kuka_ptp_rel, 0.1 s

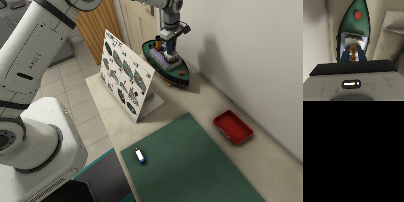R joints -8 56 65 0 59 -90, 741 101 180, 0 0 -100, -99 -14 0, 25. Torso joints 604. Base. Camera 307 -386 675, 28 50 -82, 79 -60 -10

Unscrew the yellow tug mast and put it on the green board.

PTP_REL {A1 0.00, A2 0.00, A3 -0.01, A4 -0.01, A5 -0.02, A6 -11.28}
GRIP(16.8)
